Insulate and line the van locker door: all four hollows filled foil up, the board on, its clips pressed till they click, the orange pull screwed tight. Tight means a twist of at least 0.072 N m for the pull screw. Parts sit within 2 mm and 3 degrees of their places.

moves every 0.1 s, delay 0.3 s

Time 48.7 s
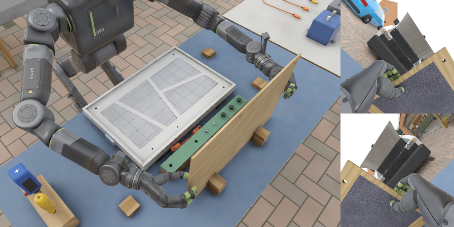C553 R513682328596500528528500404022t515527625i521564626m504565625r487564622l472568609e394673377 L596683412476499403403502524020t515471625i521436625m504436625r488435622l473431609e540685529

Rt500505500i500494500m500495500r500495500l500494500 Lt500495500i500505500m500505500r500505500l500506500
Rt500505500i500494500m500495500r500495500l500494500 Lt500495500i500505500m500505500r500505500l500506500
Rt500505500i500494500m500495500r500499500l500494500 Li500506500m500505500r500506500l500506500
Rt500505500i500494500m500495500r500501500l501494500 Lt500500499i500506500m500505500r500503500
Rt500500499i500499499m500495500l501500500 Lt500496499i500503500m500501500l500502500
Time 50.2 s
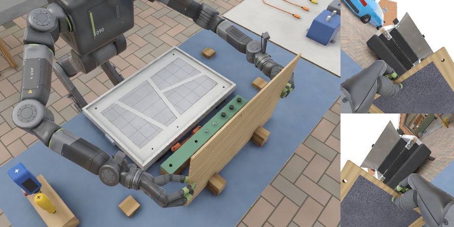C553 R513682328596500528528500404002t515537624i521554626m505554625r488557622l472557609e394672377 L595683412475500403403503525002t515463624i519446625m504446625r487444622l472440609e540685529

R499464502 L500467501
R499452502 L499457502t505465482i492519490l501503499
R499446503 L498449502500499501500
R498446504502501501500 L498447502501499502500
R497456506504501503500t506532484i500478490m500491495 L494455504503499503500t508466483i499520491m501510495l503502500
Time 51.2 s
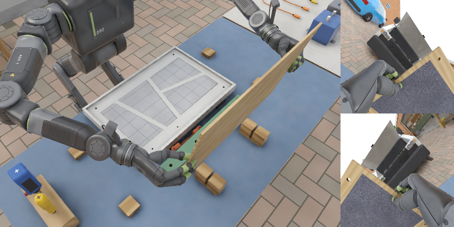C553 R510651332596506528528510404001t515538624i521555626m504554625r488555621l472555609e386646373 L592652417475505403403492525001t514462624i521445626m504446625r488445621l474441609e549642540

R484497519510500509500 L482498517510500509500l499501500
R488498513507500506500 L487499512508500507500
R493499508505501504500e496490503 L491500506505500505500
R495500506504501504500e495499501 L493500504504500503500
R495499505503501503500 L492500505504500503500
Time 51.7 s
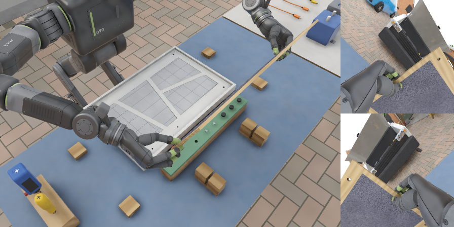C553 R503650341594516530525528407001t515538624i521555626m504554625r488555621l472555609e378626376 L584651426474515405406474522001t514462624i521445626m504446625r488445621l473441609e544618545

R494496506503501503500 L491497505504500503500
R493497507504501503500 L490498505504501504500e496491500
R493497507504501503500e495502500 L491498506504500504500e497496504
R488500513507501506500e490505501 L487501513508499506500t508468484i499522490l499502500e496496511
R481503520511501511500 L481502520511499510500e494496518
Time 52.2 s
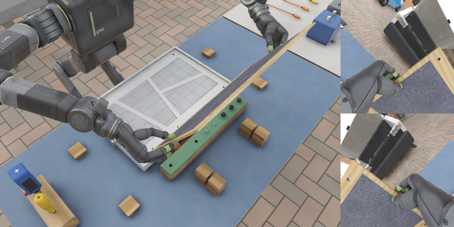C553 R500651344593521531522536409001t515538624i521555626m504554625r488555621l472555609e375624377 L581652429472519406408467521001t514461624i521445626m504446625r488445621l472441609e541612547

R476503525512501513500 L477502526513499513500e494499522
R475504528513501513500 L475505529514500513500l500503499e497508523
R475509529513501513500 L476509529514500513500e499514523
R476514530513501514500 L477514530514500514500e500518521
R476518531513501514500 L477518532514500514500e501524521
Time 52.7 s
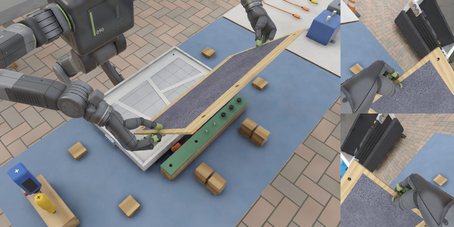C553 R488654357587533537512558420001t516538624i521555626m504554625r488554621l472554609e367624379 L570655443467533412418444510001t514461624i519444626m504446625r488446621l472443609e539612558

R475522533513501514500t505531485i498476489r500499500l500499500 L476522535514500513500e501529522
R472528536513501514500 L475529539514500513500e500535523
R471534538512500513500 L474534540513500512500e497534523
R471539539511500513500 L474539540513500512500e494530523
R470540538511501513500e490516500 L473541538513500512500e492525519
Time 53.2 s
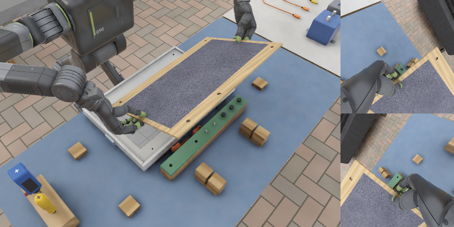C553 R476666374578542545496576435001t517538624i522555626m504553625r488554621l472555609e360625381 L558666459458543420433426495001t514461624i519444626m504446625r488447621l472443609e539627571

R472540536511501513500e491516500 L474540536513500511500
R474539534510500512500 L476537534512500510500
R481533525507500509500 L483532526509501508500i501523489r500503499l500501500
R488526515504500507500e502510497 L489527517505501505500
R494523507t503530485l500498499 L495526509503500503500
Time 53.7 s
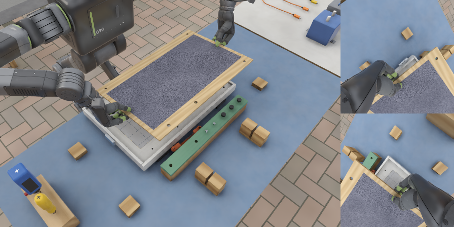C553 R460690396568548556477586455001t517538624i522555626m504553625r488554621l472555609e355633382 L542689481447549431452415477001t515461624i519444626m504446625r488447621l472444609e534641582

R497521503499500503500 L498527505
R499517501 L499524502501500501500
R499513499 L500518501500500500500
R499508498498500501500 L499510501
hold
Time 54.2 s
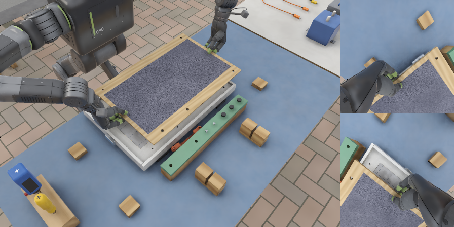C553 R458701399565550557473586457001t517538624i522555626m504553625r488554621l472554609e357637380 L540703484443548433457413475001t515461624i520444626m504446625r487447621l472444609e534643583

hold
L500498500
Rt502530486i497475488r500498500l501498500
R499500500 L500500500
R499502500498500500500 L500503501500499499500
R499503500 L500504501499500499500
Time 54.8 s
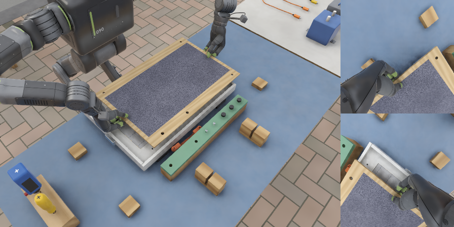C553 R458703399565550557473585456001t517538624i522555626m504553625r488554621l472555609e357637380 L540705484444548433456413475001t515461624i520444626m504446625r487447621l472444609e534643583

R499503499498501500500m500492496r501497499 L499503501499500499500
R498503499 L499503500500500498500t506469485i500524488
R498503499498500500500 L499503499500500498500
L500502500
L500500500
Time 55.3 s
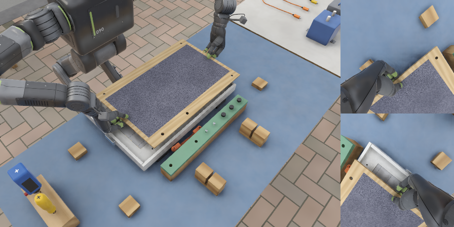C553 R458705399566551556473585454001t517538624i521555626m504553625r488553621l472554609e357638380 L540707484444547432456413477001t515461624i520444626m504446625r487447621l472444609e534644583

hold
hold
R499499500499501501500
L499498501501499499500
R499500500t501530486m501493496l501497499 L500499501
R499503501 L500501501
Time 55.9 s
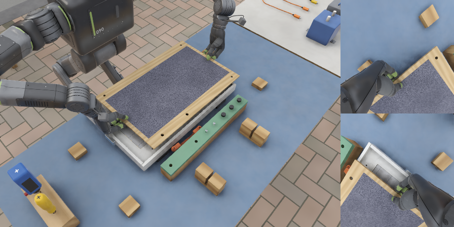C553 R458706399566551556474585454001t517538624i521555626m504553625r488553621l472554609e357638380 L540709484444547432455414477001t515461624i520444626m504446625r487447621l472444609e534644583

R499505500499501500500 L500503500501500499500
R499506500 L500505500
R499504499 L500504501
R499502500
R499502500499500501500
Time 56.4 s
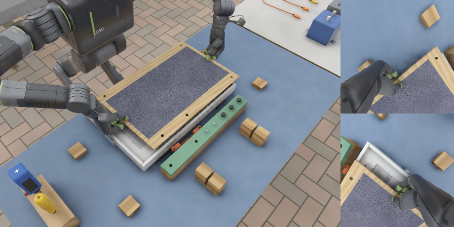C553 R458708399566550555474585454001t516538624i521555626m505553625r488552621l472554609e357639380 L540710484445548432455414477001t515461624i520444626m504446625r487447621l472444609e534644582

hold
Lt505469485
R500499499
hold
hold
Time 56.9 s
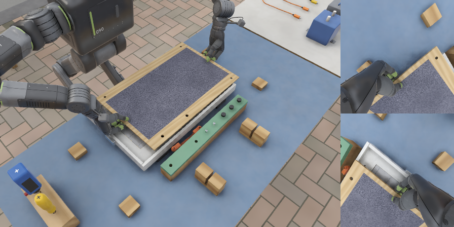C553 R458708399566551555474584453001t516537624i521555626m505552625r488552621l472554609e358639380 L540711484445548432455414477001t515461624i520444626m504446625r487447621l472444609e534644582

L500499500
hold
R499499500
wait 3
R500499500500500500500t500519493i498484494m500496498r500499499l501499500 Lt504470486i500525488l501501500
Rt500503499i500497499m500499500r500499500l500499500
Rt500499500i501500500m500501500r500501500l500501500
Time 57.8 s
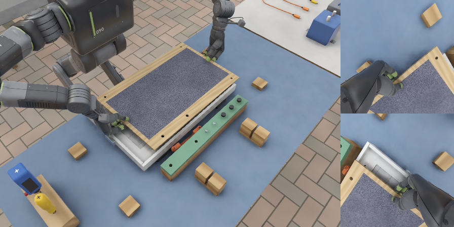C553 R458708399566551555474585453001t516538624i521555626m505553625r488552621l472554609e358639380 L540711484445548432455414477001t515461624i520444626m504446625r487447621l472444609e534644582

Rt500499500i501501500m500501500r500502500l500502500
Rt500498499i500501499m500502499r500502500l500502500
Rt500498500i500501499m500503499r500503500l500502500
Rt499493500i499508499m500509500r500508500l500508500
Rt499495501i499508499m500511500r500508500l500506499
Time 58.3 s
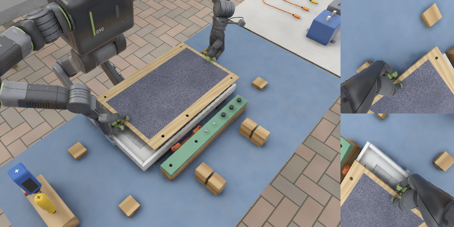C553 R459708399566551555474584453006t517535624i522558627m504554625r488555621l472556610e358639380 L540711484445548432455414477001t515462624i520444626m504446625r487447621l472444609e534644582

Ri499506499m500511500l500506499
Rt499500500i500500499m500509499r500503500l500504500
R497504497i500498500m499509500
R494506496i500497500
R492507495r499502501
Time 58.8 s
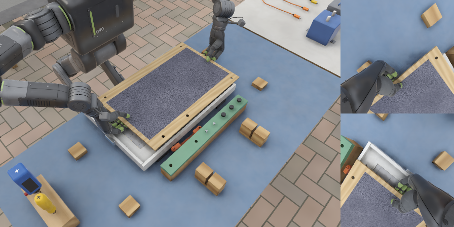C553 R459707399566552555473584453019t515530624i521566625m504561625r488563621l472564609e358638380 L540711485445548432455414477001t515462624i520444626m504446625r487447621l472444609e534644582

R491507493m499510501e488511504
R490505492
R489503491m499511501
R487501489i500498500m499512501r500503501
R486497487 L499498499501500498500
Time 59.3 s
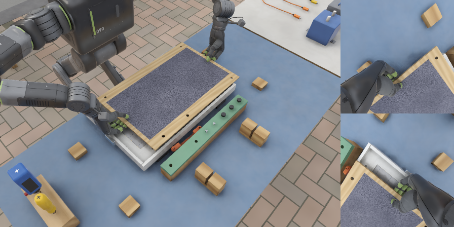C553 R458707398566552555474584452016t515531624i521564625m504560624r487562621l472566609e356641380 L540711485445547431455414477001t515462624i520444626m504446625r487447621l472444609e534644582

R485492486m499513502r500503500
R485486485m499513502r500501500 Lt503470486i499525487m501509495l499501500
R490479489i500501500m499510502r500499499 Lr501502500l500501500
R494470493m500500501
R496471495m501492499 L501499501l502502499
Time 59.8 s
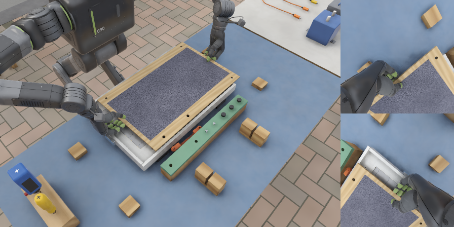C553 R453703394566552555473584453021t515531624i521562625m503571626r487566622l472566609e350641383 L540711484445548432454415477001t515462624i520445626m504447625r487447621l472444609e534644582

R497483497m501491499r500499500
Rm500493499
hold
R500500500m500499500 Lr500503499l500501500
hold
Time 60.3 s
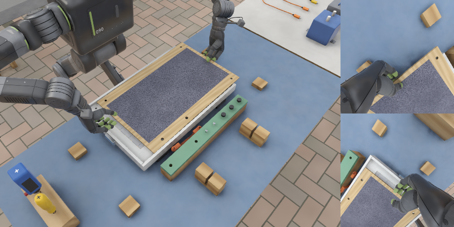C553 R451693391566551555474584453019t515530624i521563625m504565626r487564621l472566609e347641385 L540711484445548432454414477001t516462624i522445626m504447625r488447622l473445609e534644582

hold
R500500499
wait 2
R500500500
hold
L500499500500500500500t501474489i498521489m500507496l501501500
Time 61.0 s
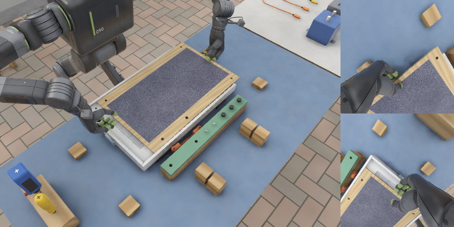C553 R451693391566551555474584453018t515530624i521563625m504564625r487564621l472566609e347641385 L540711484445548432454414477001t516462624i522445626m504447625r488448622l472445609e534644582

R500499500 Lt500489497i499509497m500503499r500501500
L500499501500500500500t500501500i501500500m500499500r500499500l500499500
Li501499500r500499500
Lt500502499i500499499m500499499r500498500l500498500
Li500499499m500498499r500498500l500497500
Lt500504500i500496500m500495500r500495500l500495500
Lt499509500i500490499m500489500r501493499l501492500
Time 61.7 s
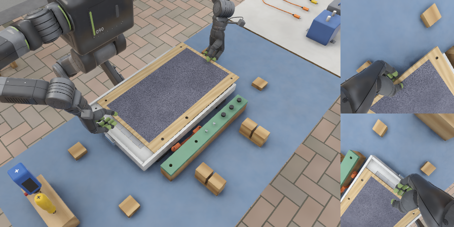C553 R451693391566551555474584453018t515530624i521563625m504564625r487564621l472566609e347641385 L540711484445548432454414477005t516464624i522442626m504445625r488446622l472444609e534644583

Li499491500r500488500l500492500
Lt499506500r500491500l500492500
Li500499500
hold
hold
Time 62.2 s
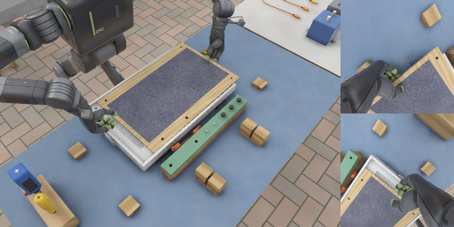C553 R451693391566551555474584453018t515530624i521563625m504564625r487564621l472566609e347641385 L540711484445548432454414477025t515473624i521432625m504434625r488434622l473433609e534644583

L504499504
L508499510
L510498511502500499500
L509496508505500498500
L504491501510499497500
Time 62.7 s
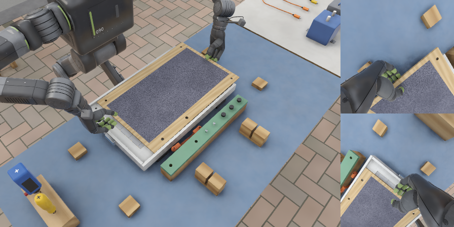C553 R451693391566551555474585453018t515530624i521563625m504564625r487564621l472566609e347641385 L542711486445548432454414477026t515474624i521433625m504433625r488433622l473430609e533645584

L498488496514499496500
L495487493516499496500
L495487492516498498500e515488476
Re500500500 L493491491511498499500
L491496490
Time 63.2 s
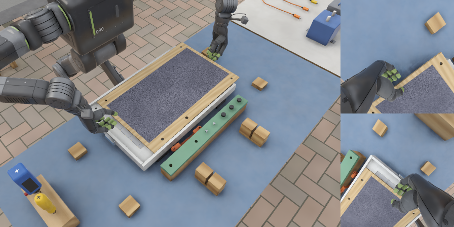C553 R451693391566551555474584453018t515530624i521563625m504564625r487564621l472566609e347641385 L543707487449563442450423460026t515474624i521433625m504433625r488433622l473430609e537641579

L489498489
L488499490
L489498490m500499501
L491499491i499502500
L492500492
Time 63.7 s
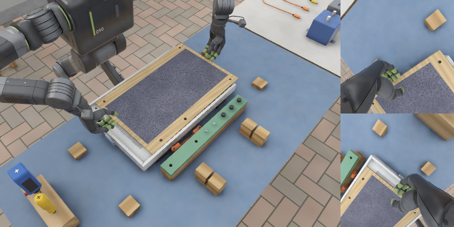C553 R451693391566551555474584453018t515530624i521563625m504564625r487564621l472566609e347641385 L539705482451570448450428452027t515474624i522431625m504433625r488433622l473430609e541637571

L493500494i499503500
L493500494i500503500
L493500494i500503500
L494499494
L494499494
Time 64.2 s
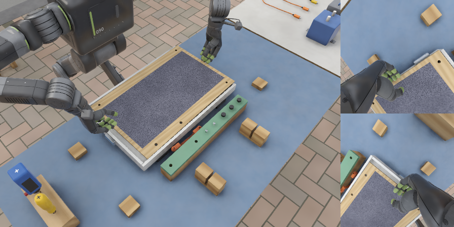C553 R451693391566551555474584453018t515530624i521563625m504564625r487564621l472566609e347641385 L535705478451569448450428452027t515474624i521432626m504433625r488433622l473430609e542636567

L496499495
hold
Li500499500
hold
hold
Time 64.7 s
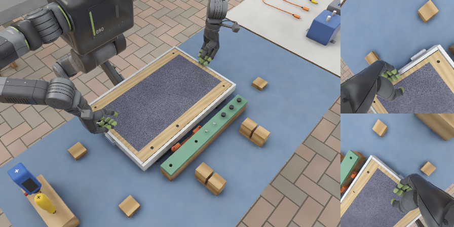C553 R451693391566551555474585453018t515530624i521563625m504564625r487564621l472566609e347641385 L533705476451569447450428452026t515474624i521433626m504433626r488433622l473430609e543635564

hold
hold
hold
L500500500
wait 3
R501496495496494503500t500495500i500505500m500505500r500505500l500505500 L501489501
R504493487492487506500t500494500i500506500m500506500r500506500l500506500 L502480502501501500500
R507490479487481508500 L505476500501504499500
R509489474483476510500e532480488 L508477495502509498500
R509489472480473510500e532478490 L510483485504519495500
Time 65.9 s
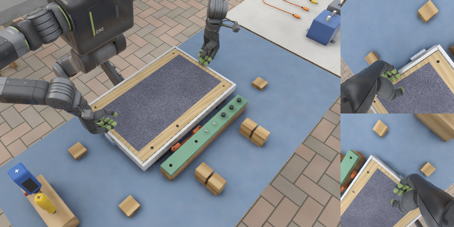C553 R451692389561555557475582448023t515528624i521566625m504566625r487566621l472568609e351639383 L533702476451569448450428452027t515474624i521433626m504433626r488433622l473430609e543635565

R509488471478472510500 L512491476505528492500
R509488472477473508500 L512494470505534490500
R508487474477473506500 L511494468505537488500
R507488474476473504500 L510495468503538487500e503489456
R506488474475474502500 L509496470501538486500e500490463
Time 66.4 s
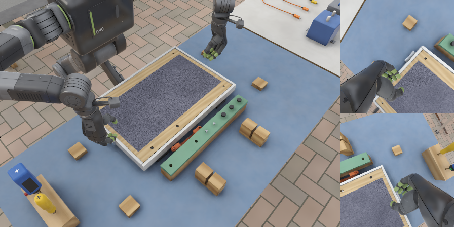C553 R454688374521582552495555416030t515525624i521569625m504570625r487570621l472572609e366629378 L539694470443577471430436468027t515474624i521433626m504433626r488433622l473430609e546628550

R505489475476475500500e496497502 L508497471498539486500e500495472
R504490477477477498500e491499503 L508498470496539487500e500499477
R502492482482483498500 L510498469494539487500e500502481
R501496488489489498500 L511499470493539488500e501505489
R501497494495494498500 L511497472491539489500e502507496
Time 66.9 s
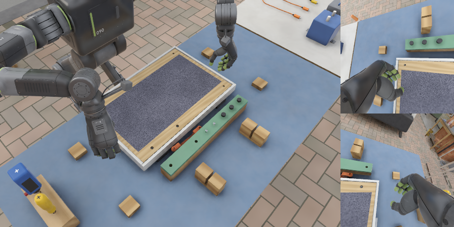C553 R457683358499599515537515408030t515525624i521569625m504570625r487570621l472572609e367627379 L546693455458590511414457526027t515474624i521433626m504433626r488433622l473430609e547624531

R500499500498498499500 L511498474489538491500e502509500
L512498473487539493500
L512497472487538494500
R500499501 L511497475488534496500
L509497480489529498500
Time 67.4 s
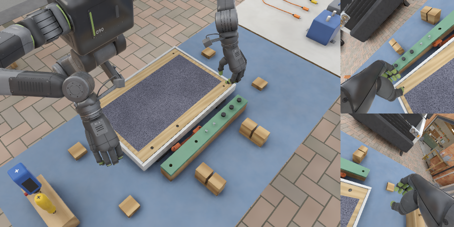C553 R457682353500600500551500414030t515525624i521569625m504570625r487570621l472572609e365628379 L554693439488598516449480584027t515474624i521433626m504433626r488433622l473430609e547629527

L507498487490523499500
L505499492493517499500
L503499497496509500500
L501499499
L500499501499500500500
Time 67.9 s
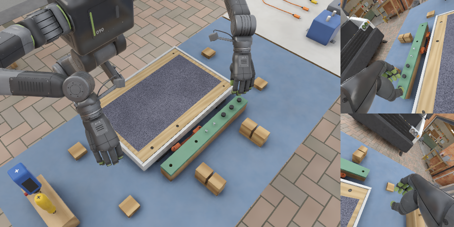C553 R457682353500600500551500414030t515525624i521569625m504570625r487570621l472572609e365628379 L561693426499600500501500600027t515474624i521433626m504433626r488433622l473430609e549639525

hold
hold
hold
L500499501
hold
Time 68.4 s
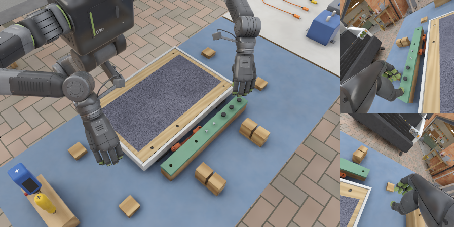C553 R457682353500600500551500414030t515525624i521569625m504570625r487570621l472572609e365628379 L561693425499600498506502600027t515474624i521433626m504433626r488433622l473430609e549640525

hold
R499498502
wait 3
Lt500501501i500498500
Lt500508502i501488502m500494501r500505497l500501500
Lt500522502i502475502m500481502r501519485l503513495
Lt500530500i502471500m501469501r502528464l506527480
Lt500529497i502475497m502469499r502520455l506528462
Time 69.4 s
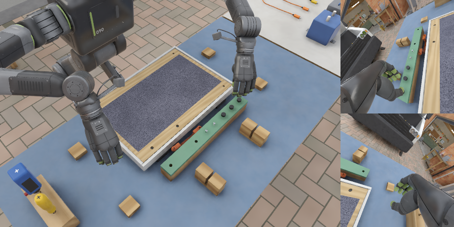C553 R457682353500600500551500414030t515525624i521569625m504570625r487570621l472572609e365628379 L561693425499600498506502600038t515479626i521425627m504429626r488436620l473431609e549640525

Lr501507463l502515462
Lm501491498r500498483l500502475
Ll500499488
Lr500500498
L497500497500502500500t500490502i500505501m500506500l501500497
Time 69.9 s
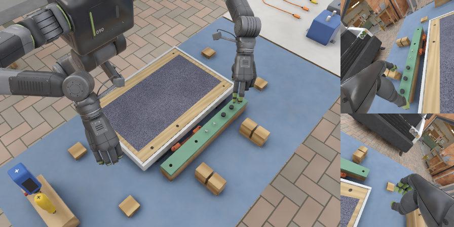C553 R457682353500600500551500414030t515525624i521569625m504570625r487570621l472572609e365628379 L561693425499600498506502600096t515512623i523396625m506394626r490460568l478461565e549640525

L493501490500507500500t500485501i500511500m500511500e498500486
L488503481500513500500t500485501m500512500
L484505472500519500500t500490500i500506499m500512500
L482510470500520500500t500489500i500507499m500512500
L483514472500519500500t500488500i500511500m500512500
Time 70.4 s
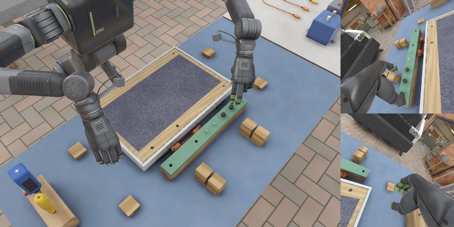C553 R457682353500600500551500414030t515525624i521569625m504570625r487570621l472572609e365628379 L559693420498600498516502599078t515498625i523408626m506404625r490460566l479461560e548640519

L488515481500513500500t500489500i500511500m500512500
L494515491499506499500t500490500i500512500m500512500
R500498502 L498510499t500492500i500512500m500511500
L499504501500500500500t501494499i500504499m500504499r500499499
Lt500501500i500501500m500502500
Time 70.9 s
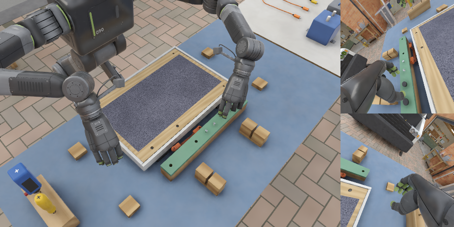C553 R457682353500600501551500414030t515525624i521569625m504570625r487570621l472572609e364628379 L552701407498600499543501590045t515482625i523422626m506423625r490460566l479461559e543648503

L500499501t500498500i500502500m500502500
Lt501486497i500509499m500508498r500500498l500500498
Lt500498500i500501500m500501500r500500501l500501500
Li500499500r500500501l500500501
hold
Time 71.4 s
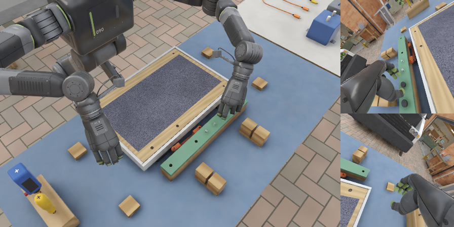C553 R457682353500600501551500414030t515525624i521569625m504570625r487570621l472572609e365628379 L552702407498600499543501590023t516471623i523432625m506433624r490460565l479461558e543649502

hold
L500498502
Lt500501500
hold
hold
L499505502
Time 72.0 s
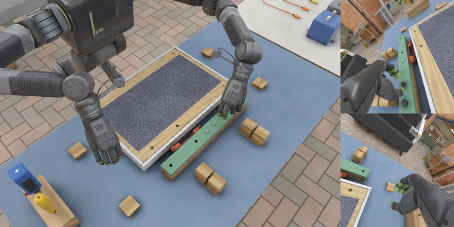C553 R457682353500600501551500414030t515525624i521569625m504570625r487570621l472572609e365628379 L552702407498600499543501590031t515476624i523430625m506430625r490459566l479461560e543649502

L499510502
L500511503
L500508502
L499506501e499500500
L499504501
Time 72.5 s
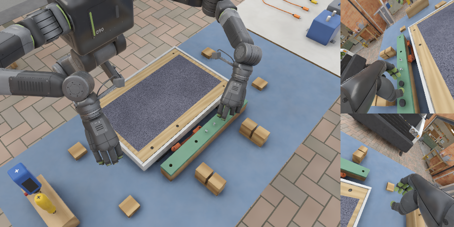C553 R457682353500600501551500414030t515525624i521569625m504570625r487570621l472572609e365628379 L552706407498600499543501590032t515477624i523430625m506430625r490459566l479461560e543651503

L500502501
L499501502
hold
hold
L500499501
